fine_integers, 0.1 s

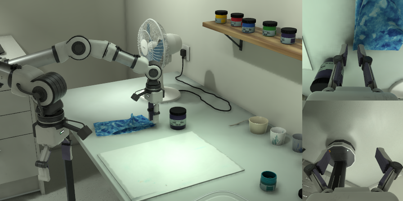R 680 -248 238, 0 -1 -100, 0 -100 1, 96. L 664 538 41, -1 1 -100, -78 62 1, 22. Camera 1234 -1062 806, -32 87 -37, 94 33 -2
68027,-24770,23828,31352,-9,-59,9598,66434,53752,4085,13677,-28219,-151,2222

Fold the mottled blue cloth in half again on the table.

67937,-24763,23902,31366,-8,-46,9600,65068,55054,6354,13673,-28216,-4,4222
